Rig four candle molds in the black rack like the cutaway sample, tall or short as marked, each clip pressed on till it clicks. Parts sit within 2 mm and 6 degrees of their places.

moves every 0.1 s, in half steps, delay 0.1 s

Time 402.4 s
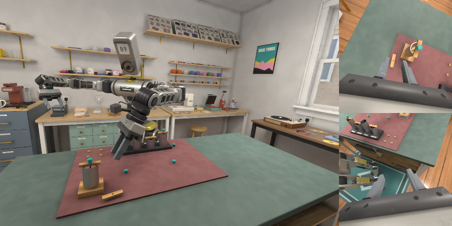C513 R332553480559572463448500415060e310521572 L461563364458587473446500584033e512517445

L496566499
L494584498
L494586500
L496574501
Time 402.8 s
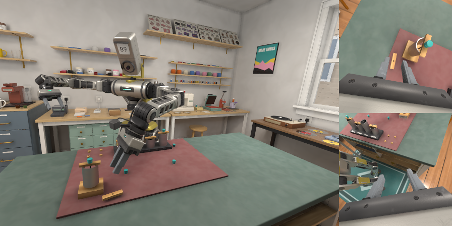C513 R332553480559572463448500415060e310521572 L459580364458587474446499584033e511525445

L498552499498502499500
L498532499
L498518499
L498510499
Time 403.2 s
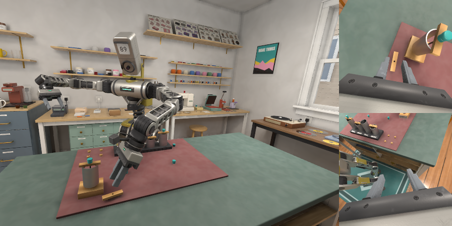C513 R332553480559572463448500415060e310521572 L459588364458587473447500585033e510528444

L500504500
hold
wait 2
L497514497
L493530496
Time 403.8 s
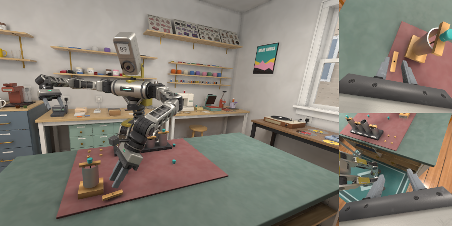C513 R332553480559572463448500415060e310521572 L459589364458587473447500585033e509529444

L491540496
L493538496
L497530497
L498520499
